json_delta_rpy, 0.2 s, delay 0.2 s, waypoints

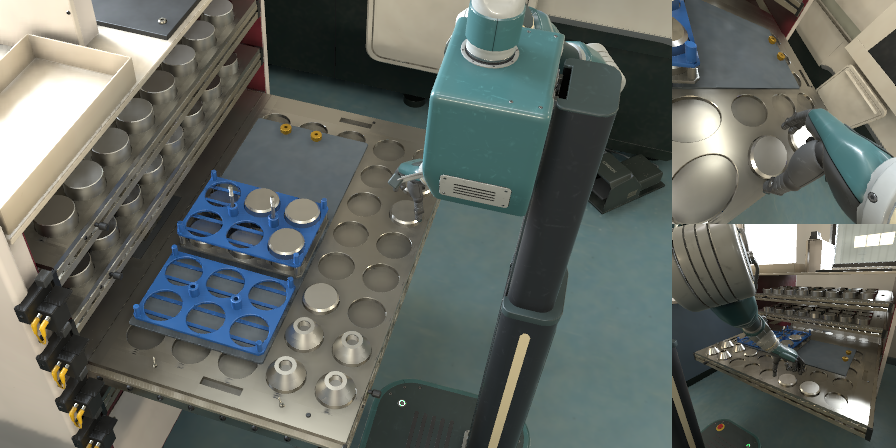R 193 -317 56, 1 -1 -100, 62 -78 1, 86, tips 15 -4 125, 24 97 126, 6 97 125, -10 40 66, -21 39 59. Base. Camera -23 999 1394, 19 -66 -73, -96 -29 1

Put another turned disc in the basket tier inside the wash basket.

{"arm": {"position": {"x": 0.9, "y": 0.2, "z": -1.4}, "rotation": {"roll": 0.0, "pitch": 0.1, "yaw": 0.0}, "grip": 0.90, "thumb": {"thumb_x": 0.1, "thumb_y": -0.5, "thumb_z": 0.0}, "index": {"index_x": 0.1, "index_y": 0.0, "index_z": 0.0}, "middle": {"middle_x": -0.1, "middle_y": 0.3, "middle_z": 0.0}, "ring": {"ring_x": -0.1, "ring_y": 0.5, "ring_z": 0.0}, "little": {"little_x": 0.5, "little_y": 0.2, "little_z": -1.3}}, "base": {"forward": 0.7, "left": 0.5, "turn_left": 0.0}}
